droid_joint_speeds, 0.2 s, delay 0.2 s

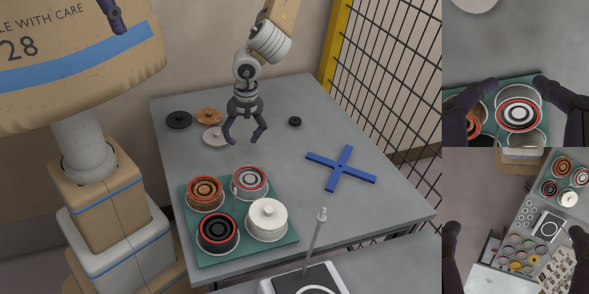R joints 150 -5 -100 83 -84 61 86, 282 -35 573, 0 0 -100, 0 100 0, 126, tips 0 -74 146, 0 74 147. L joints 47 73 -97 129 -56 -39 13, 153 372 105, 0 0 -100, 52 85 0, 41, tips 0 29 146, 0 -28 146. Torso joints 670. Base. Camera 660 -111 740, -57 45 -69, 63 78 -1

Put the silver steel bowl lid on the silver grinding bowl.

[0.00, 0.00, -0.01, 0.00, 0.00, 0.00, 0.00, 0.00, 0.000, 0.000, 0.000, 0.000, 0.000, 0.000, -0.62, 0.26, -0.26, 0.02, 1.28, -0.22, -1.27, 0.68, 0.000, 0.000, 0.000, 0.000, 0.000, 0.000, 0.000, 0.000, 0.000, 0.00]
